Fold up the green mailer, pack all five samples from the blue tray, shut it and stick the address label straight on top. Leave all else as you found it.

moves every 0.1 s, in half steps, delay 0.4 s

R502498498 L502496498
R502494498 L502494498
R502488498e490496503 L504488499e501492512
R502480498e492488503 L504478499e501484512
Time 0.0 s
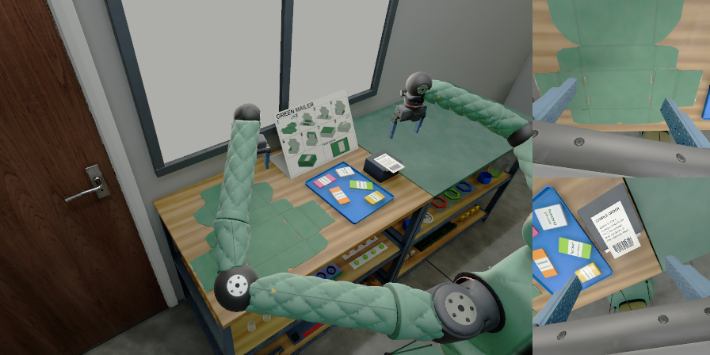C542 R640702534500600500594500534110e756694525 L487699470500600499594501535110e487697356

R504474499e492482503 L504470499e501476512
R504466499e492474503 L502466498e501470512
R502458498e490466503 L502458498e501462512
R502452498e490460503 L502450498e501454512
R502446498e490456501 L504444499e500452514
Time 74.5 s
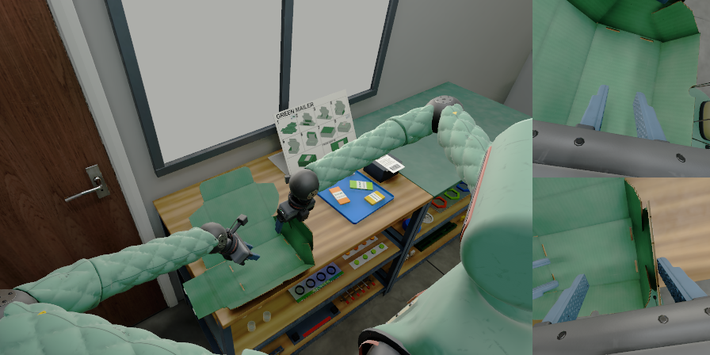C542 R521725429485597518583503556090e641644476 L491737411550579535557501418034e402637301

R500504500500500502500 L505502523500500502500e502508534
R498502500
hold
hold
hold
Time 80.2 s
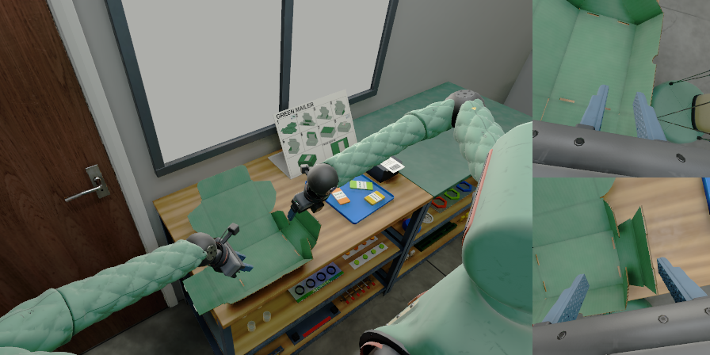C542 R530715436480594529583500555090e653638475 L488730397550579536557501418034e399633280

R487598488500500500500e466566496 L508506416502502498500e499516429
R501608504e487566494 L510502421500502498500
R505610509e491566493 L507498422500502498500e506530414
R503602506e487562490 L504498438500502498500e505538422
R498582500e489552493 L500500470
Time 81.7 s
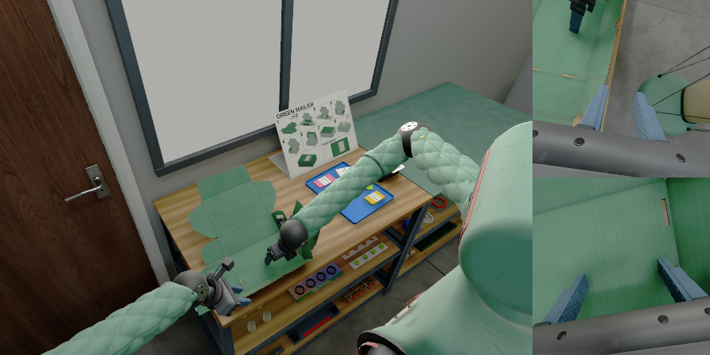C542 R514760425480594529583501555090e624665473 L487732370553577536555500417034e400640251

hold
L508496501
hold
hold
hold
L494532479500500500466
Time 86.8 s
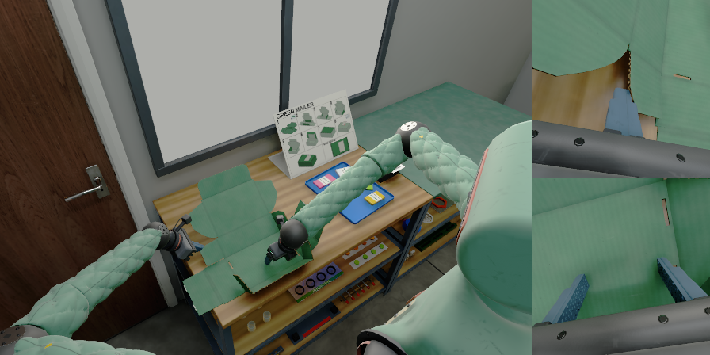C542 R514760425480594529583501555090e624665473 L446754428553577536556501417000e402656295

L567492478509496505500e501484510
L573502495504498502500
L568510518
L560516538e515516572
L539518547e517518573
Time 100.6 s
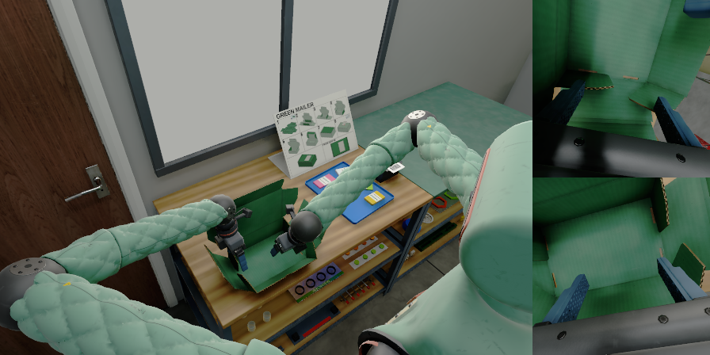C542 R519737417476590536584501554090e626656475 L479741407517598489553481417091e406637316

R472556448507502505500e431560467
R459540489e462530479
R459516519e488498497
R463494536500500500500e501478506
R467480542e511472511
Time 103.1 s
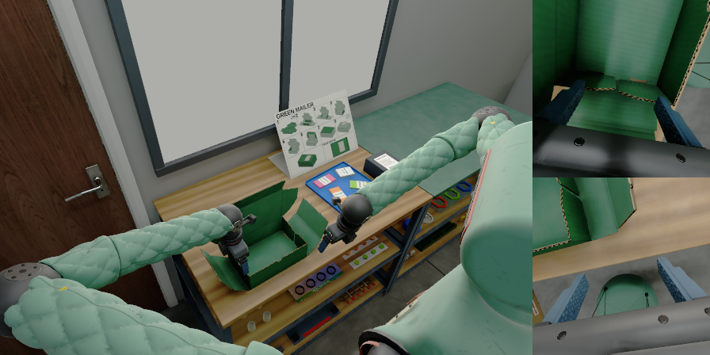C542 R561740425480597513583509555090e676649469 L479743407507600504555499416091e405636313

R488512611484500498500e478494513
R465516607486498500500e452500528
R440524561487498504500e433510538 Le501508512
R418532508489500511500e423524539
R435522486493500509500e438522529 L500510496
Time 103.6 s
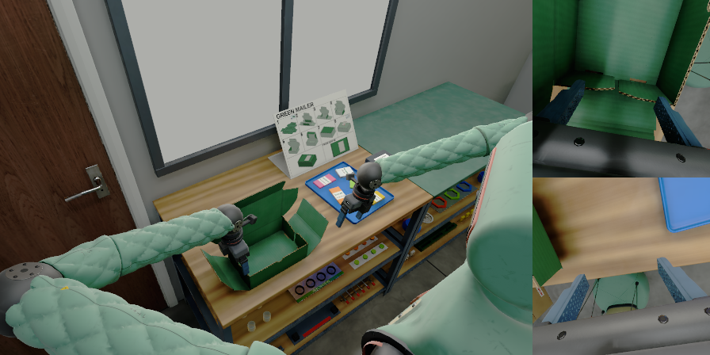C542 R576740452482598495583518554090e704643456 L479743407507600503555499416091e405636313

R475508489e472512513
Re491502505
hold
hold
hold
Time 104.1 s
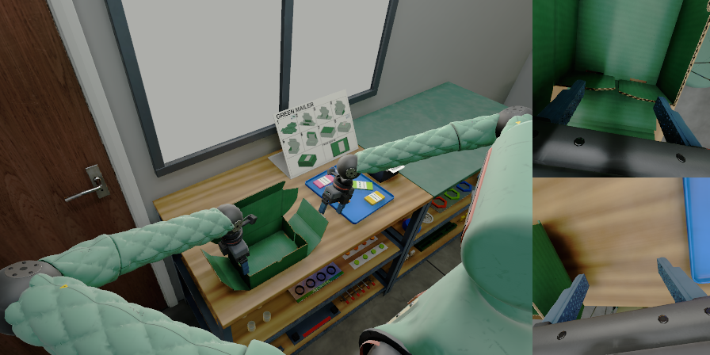C542 R561746462477596485581528552090e691645463 L479743407508600503555499416090e405636314

hold
R499498496
R497498496
hold
R498496498
hold
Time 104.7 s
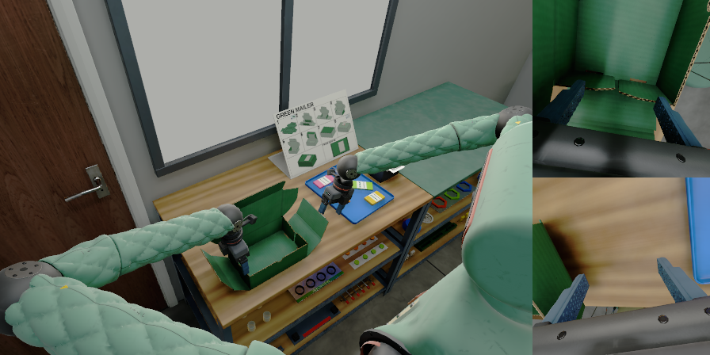C542 R561746462476596485581528552090e690645463 L479743407508600503555499416091e405636313

hold
R469500488498496504460
R440502479495494505500
R433492468498496504500
R438478462e439498523
R442468461502500498500e439490523
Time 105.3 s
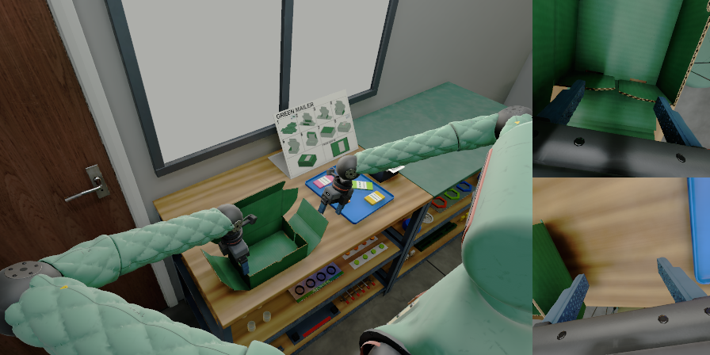C542 R560746462476596485580528552090e690645463 L479743407508600504555499416091e405636313

R449462459505500495500e435488522
R449466457505498493500e423486523
R441472458509498489500
R441488458512500483500
R441508458514500482500
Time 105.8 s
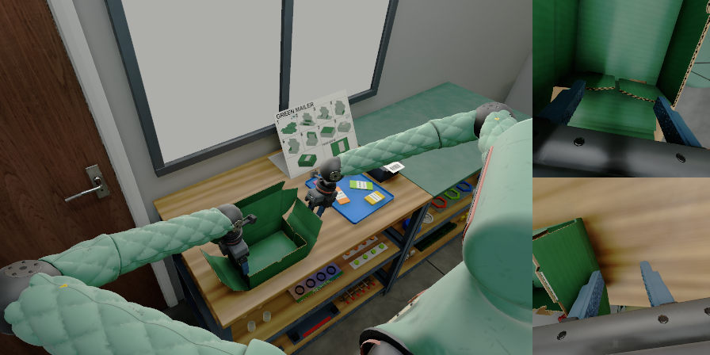C542 R543742453475595483579530554049e676645469 L479743407507600503555499416090e405635314

R440524460524502483500
R447532469536502488500e379496515
R461532487541502495500e404498510 Le503518512
R478528499540504503500e439508505
R489538505535504508500e458528501
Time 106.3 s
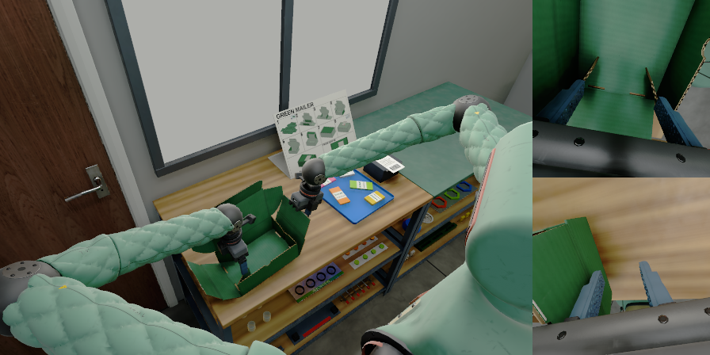C542 R530737445482598491580520556047e658642474 L478742407505600504557501418091e405635313

R493550511535502510500e460538499
R499540522531502512500e484532500
R509532525525500511500e502530498
R514528518515500508500
R513526510
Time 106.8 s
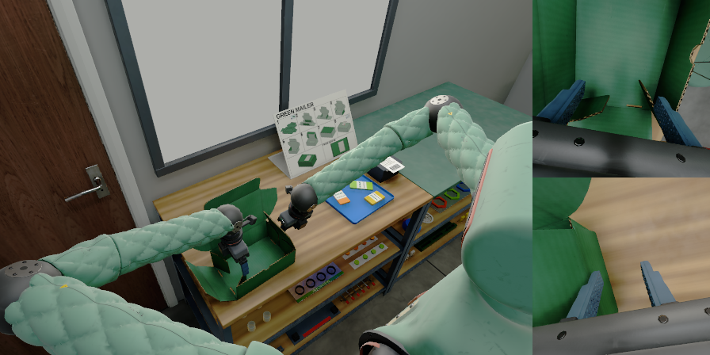C542 R522746443479595523582504557050e640643476 L479743406508600503555498416090e406635314

R508516503
hold
R500500500
hold
hold
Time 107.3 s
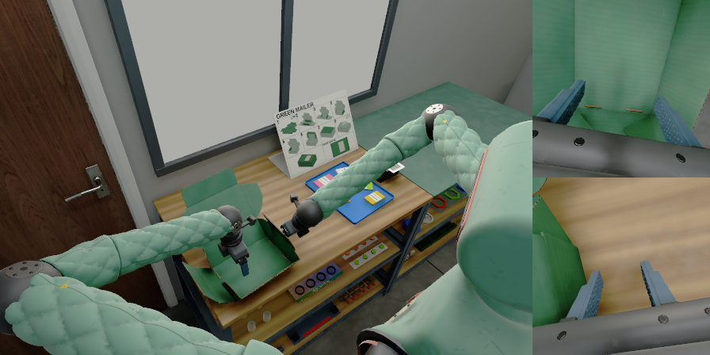C542 R523755448473589537582501557050e640650475 L479744407508600503555498416090e405636314

hold
R502496498
hold
R502498498
hold
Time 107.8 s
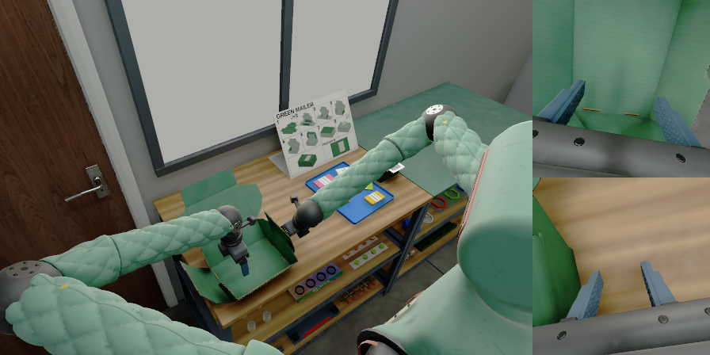C542 R523755448473589537582501557050e641651475 L479744407508600503555498416090e405636314

hold
hold
hold
R533472510494500501540 L494524499502500500500
R562444522490502503500e583460494 L488552503502500502500
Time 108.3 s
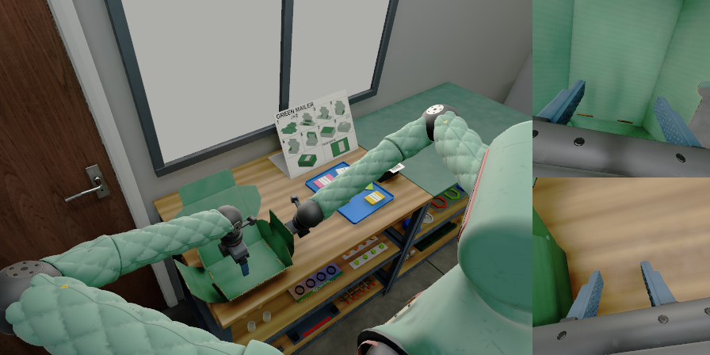C542 R523755448473589537582501557050e641651475 L479744407508600503555498416090e405636314

R570432521490502503500e592450491 L487558504502498502500
R563428514492502499500e578452489 L489554505504498502500
R551420508495502495500e564456490 L492546503
R538414501497500494500e542452489 L498528500e506514515
R535416496497500492500e533454490 L498524498e506522513
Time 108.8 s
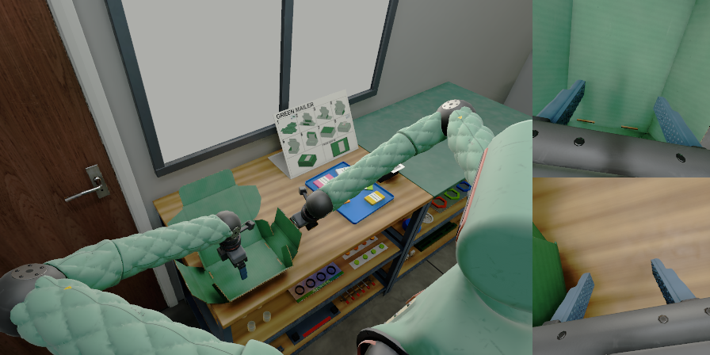C542 R532748452472590533582505557087e651646475 L477752407507600503555499416090e406639315

R531416494497502492500e527454491 L502514500
R533414496499502492500e529456490 L513512506
R530420500499502492500 L528512516
R518452498 L540512523
R500502500500500500500 L500498500500500500500
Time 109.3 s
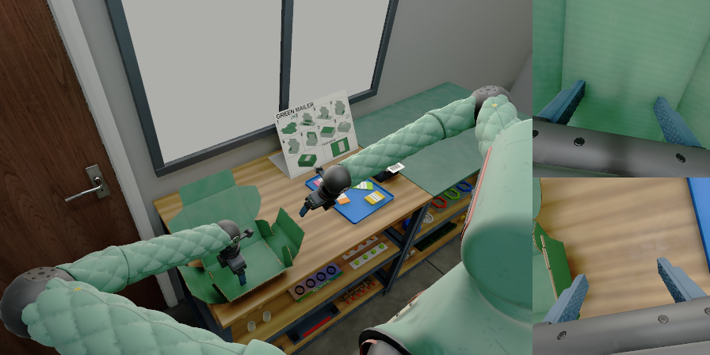C542 R544726453476593529583504556090e669633471 L476761408506600505556501417090e406645316

L498498500
hold
hold
hold
R469504460493496511460e473512509 L500456496
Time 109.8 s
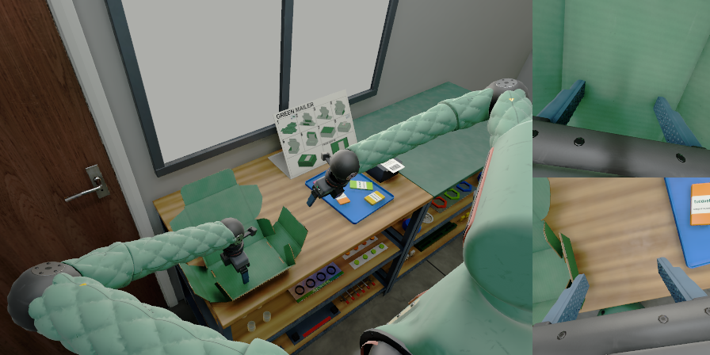C542 R549715453480594528583501555090e676626469 L478760410505600504555500417090e408645320

R436512428485494522460e456522517 L500412498
R427524425483494522460e443534519 L498392502
R432536443488494519460e440540517 L498394502498500498500
R447554471493496511479e448542516 L489402509495500495500
R458560495 L481398520491498493500
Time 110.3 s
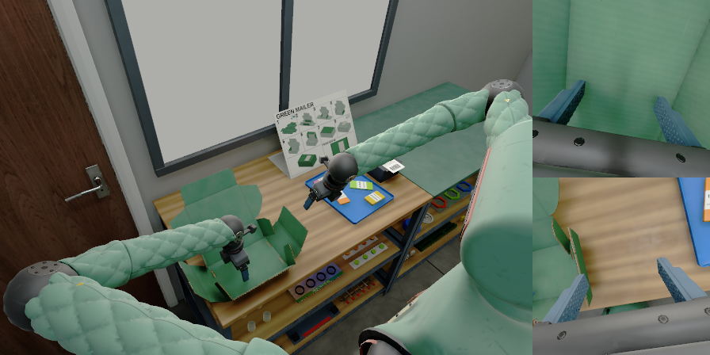C542 R544717447474593524582508556090e674627469 L478754410506600504556500417090e407644319

R469568508 L472412531487498490500
R474568511500500502500 L461428538483498488500
R485538506e475520505 L452432543481498488500
R496508500e486504502 L455440537483500488500e512496530
L473460521491500491500e509498523
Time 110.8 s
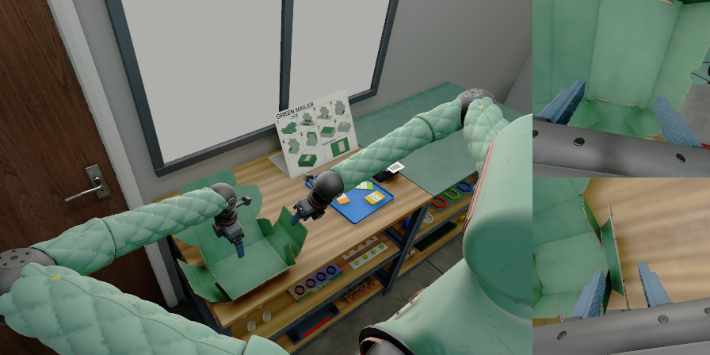C542 R529730439463592516579522558044e661636473 L475727414510600500556494417090e406628314

hold
R500498496
hold
hold
hold
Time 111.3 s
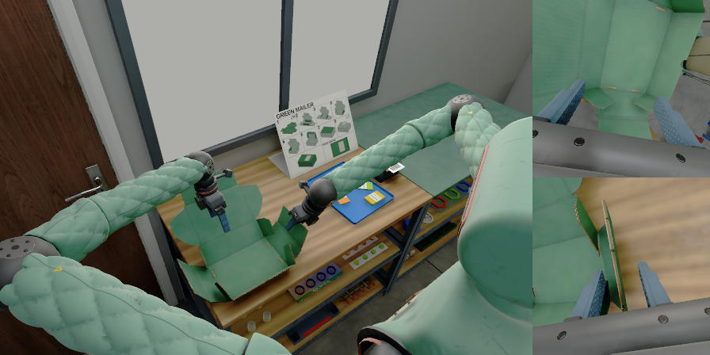C542 R526737440462591516579522558044e656642474 L465713423520597487555478420090e407624317

L498498498
R500498498 L498498498
hold
hold
R500498498500500500460
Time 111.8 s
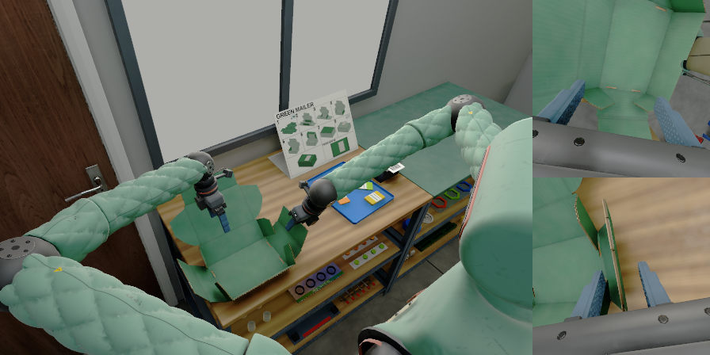C542 R526737440462591516579522558044e656642474 L465713423520597487555478420090e407624317

R500498498500500500460
R500496498500500500460
R500496498500500500475
hold
hold
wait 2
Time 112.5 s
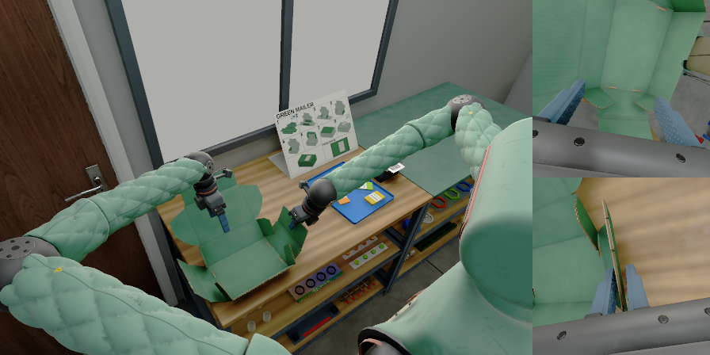C542 R526737440462591516579523558004e656642474 L465713423520597487555478420090e407624317

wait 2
R510498503
R524498515
R536498522502498500500
R539496527
R539496527e535490492
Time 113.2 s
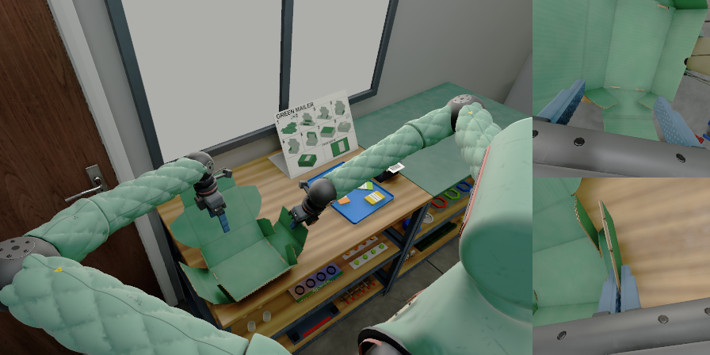C542 R526737440463591515579523557002e656642474 L465713423520597487555478420090e407624317

R537498527
R537498527500500500500
R535498524500498500500
R528500518
R513498508
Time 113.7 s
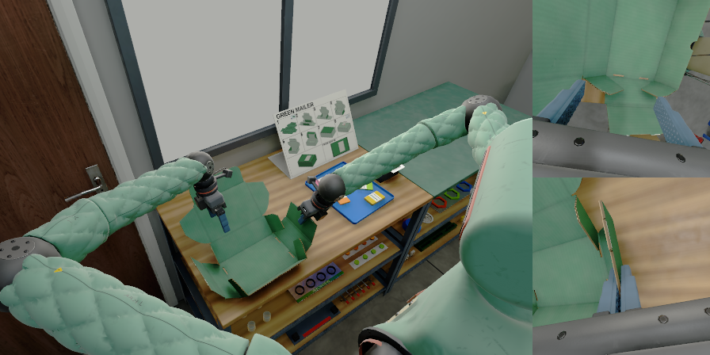C542 R534737447462591515578523558002e667640472 L465713423520597487555478420090e407625317

R502498500
hold
hold
hold
hold
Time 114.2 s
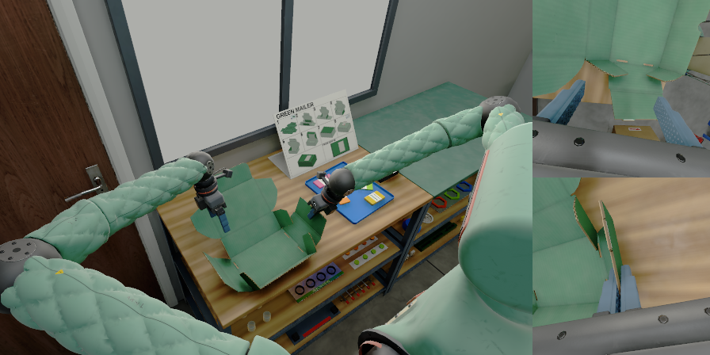C542 R542738453462591514577523559002e677640469 L465713423520597487555478420090e407625317

R500498496502500500540
R500498496502500500540
R499498496500500500540
R498496498500500500540
R500496498500500500540
R500496498500500500540
R500498496500500500533
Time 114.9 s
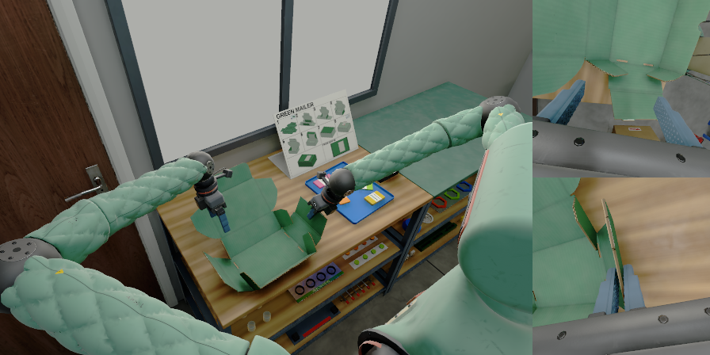C542 R542738453462591515578522559019e677640469 L465713423520597487555478420090e407625317

hold
R500492496
R509464493502500500500
R518434488502500498500
R516414484507498489500e492452501
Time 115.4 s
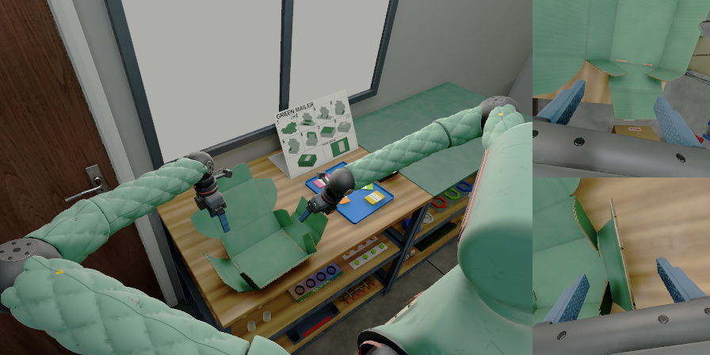C542 R542738453462591515578523559090e678640469 L465713423520597487555478420090e407625317

R501410478514498482500e454442513
R462432461515500480500e402454528
R430468443510500483500e363472536
R413488435507500489500e347478534
R412504429505500493500e344492525
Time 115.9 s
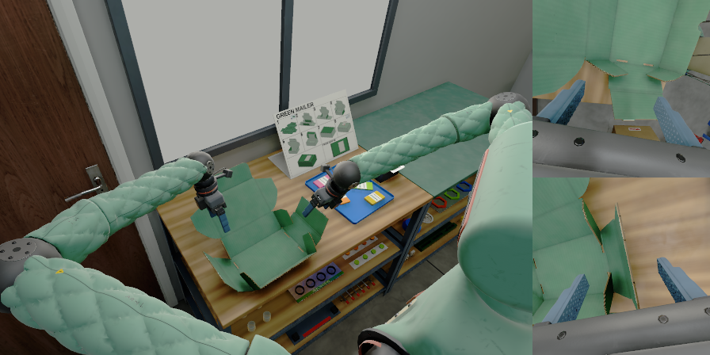C542 R545726451465592517578519560090e681634467 L465713423520597487555478420090e407625317

R422526430505500495500e353516516
R439552438e372538507
R463584459e411560503
R484606484500500500500e445574501 L504500497
R496610498e468576500 L504524499500498500500e503514512
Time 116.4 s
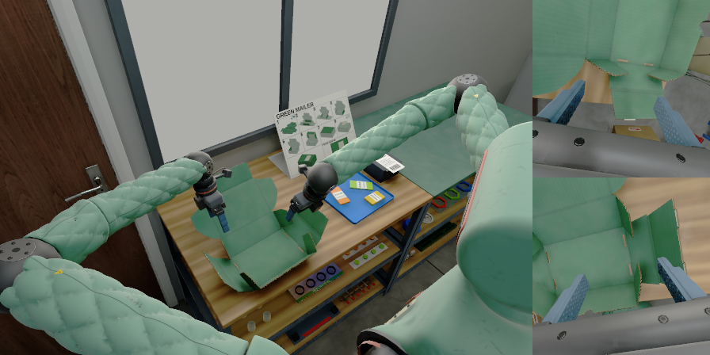C542 R528717437477594526579503561090e647625475 L464714423520597487555478420090e407625317

R502602502e478572497 L504550499e504530519
R500588502e484560498 L504560497500496502500
R500576502e484552496 L507562493
R500548502 L507560493500496500500
R502530498 L505556495
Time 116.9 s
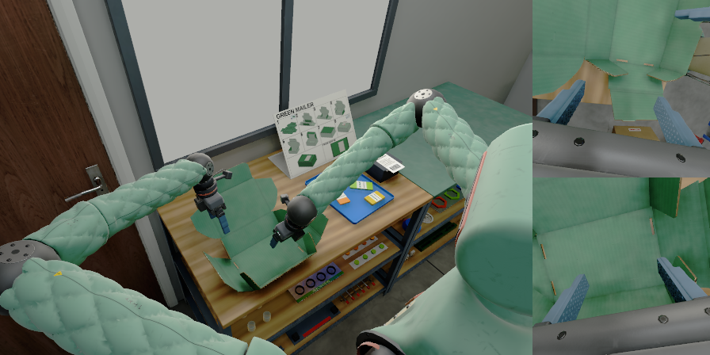C542 R518741428479594527579500561090e626640476 L465716422520597487556478420090e407626317

R502518496 L505534495
R502512498
R502506498
hold
L500498500
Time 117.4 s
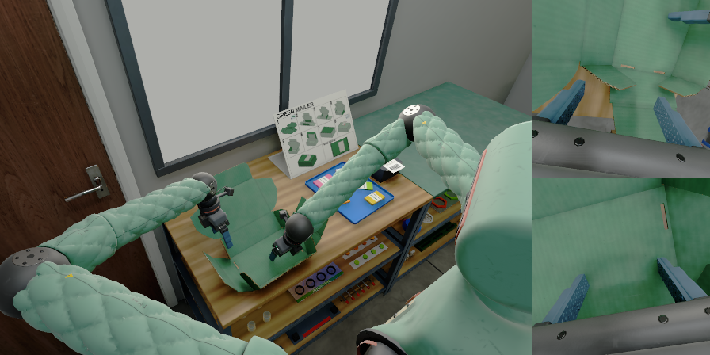C542 R517759429479594527579500561090e623651475 L466733421520597487558478422090e407635319

hold
hold
hold
hold
L502494498
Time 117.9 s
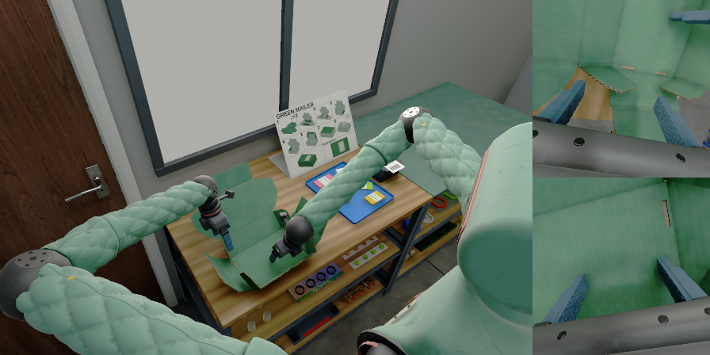C542 R517760428479594527579501561090e623653475 L466735421520597488558478422090e407635319

hold
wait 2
L506522503
L511542505
L517528492e506522519
L523502477e503502506
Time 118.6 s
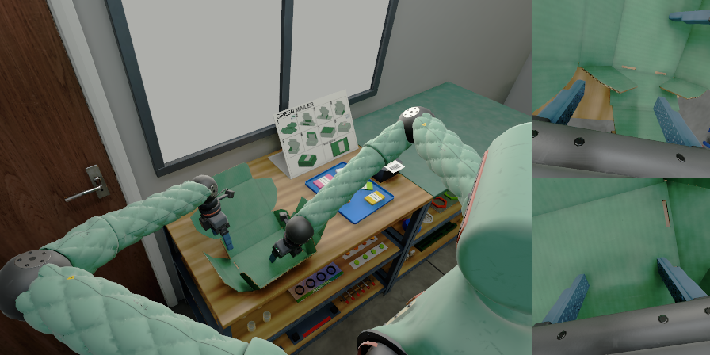C542 R517760428479594527579501561090e623653475 L466734421520597488558478422090e407635319

L530488469
L534488466
L541494465
L542500467
L539508464e501508504
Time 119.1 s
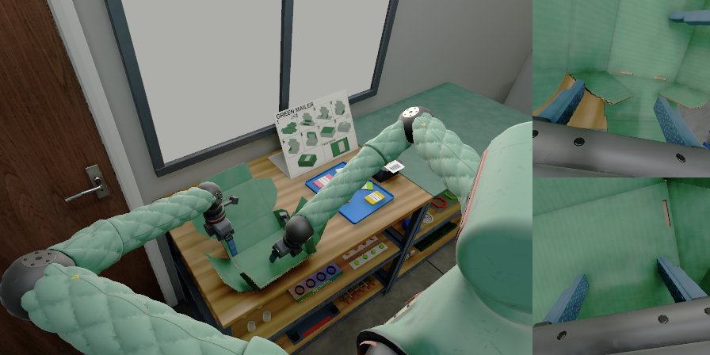C542 R517760428479594527579501561090e623653475 L470740419520597488558478422091e408638321

L531512463e501508504
L524512467
R504498497 L518512472
R509456489502500502500 L508510483
R513408479505502505500e511454505 L503510492
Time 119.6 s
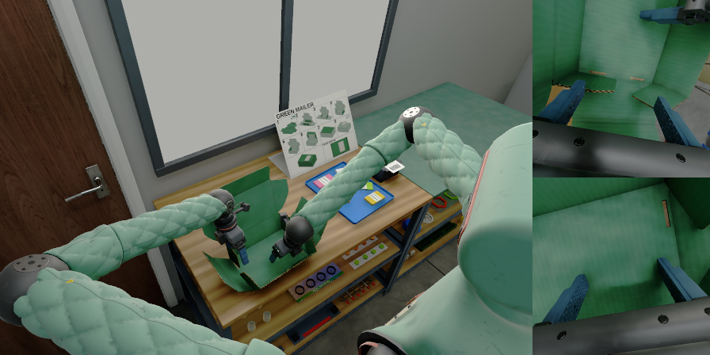C542 R517760428479594527579501561090e623653475 L479739410519597489559479422090e407636318

R516386468509502507500e505440505
R520398454511502507500e500456502
R519440428513504508500e466490498
R518492399515506508500e428538493
R520518390517506510500e409568485
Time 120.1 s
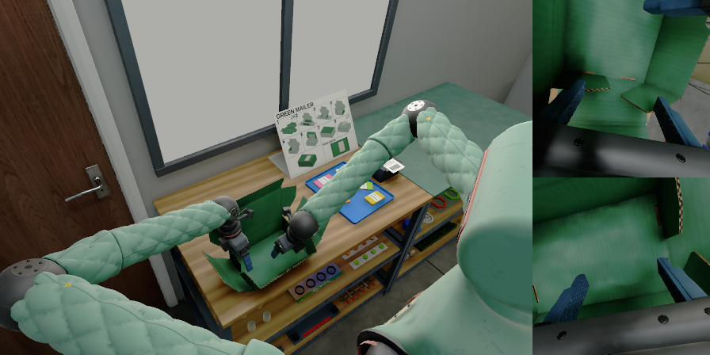C542 R519748426476592530580501560090e625647476 L482740406519598489558480421090e406637316

R519528396515506512500e408574479
R502542414511506509500e410574475
R481548445507504505500e425564473
R464542478e450540480
R459524509502500500500e479512491
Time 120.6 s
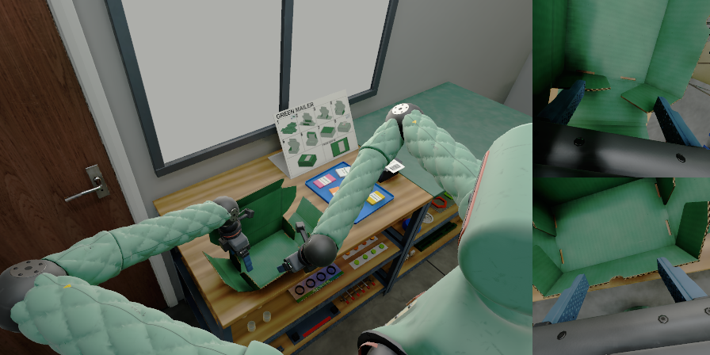C542 R524740402470585543582500557090e612649474 L482740406519598490558480421090e406638316

R462502530e500486502
R467484540e513468510
R471480539
R476486531 L502508496496498500500
R486492518 L502512496505498507500
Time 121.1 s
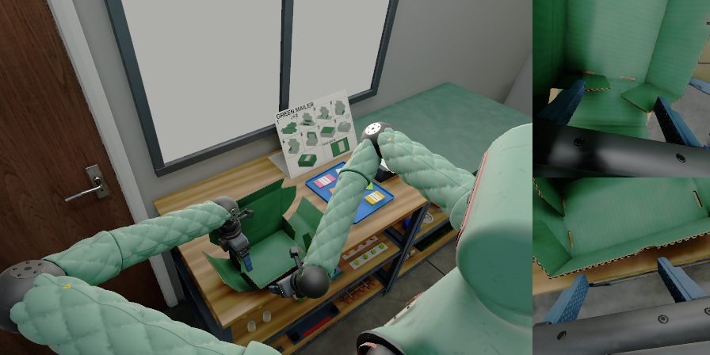C542 R517750395469582548584500555090e594663468 L482740406519598490558480421090e406638316

L503516494516498514500e503498506
L502518496518498514500e501496504
R510496501 L502518498515498512500
R549490498498500500500e537492511 L502514496507498507500
R591482499492498497500e580478522
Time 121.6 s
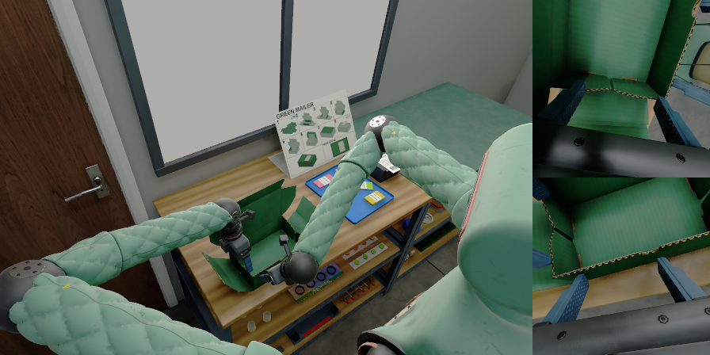C542 R510747402468582548583500555090e596657470 L482741406515599495559487421090e406637315

R608480523483496492500e630464528 L504510499
R604482553477494487500e662446526
R600482569474494485500e677438516
R596482570473494487500e677438502
R594482568473494489500e677446489
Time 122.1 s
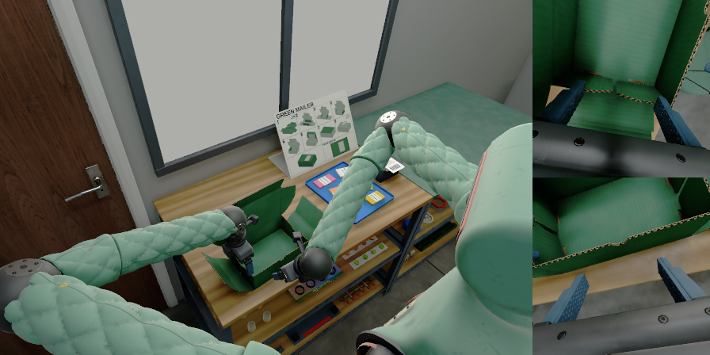C542 R523745403469585544583501556090e605655472 L482743406508600505561499421090e406635315

R595480566475494489500
R593480566479496493500e656462463
R590482567482498496500e648468456
R584482573482500496500e637482450
R571484577482500496500e619504450
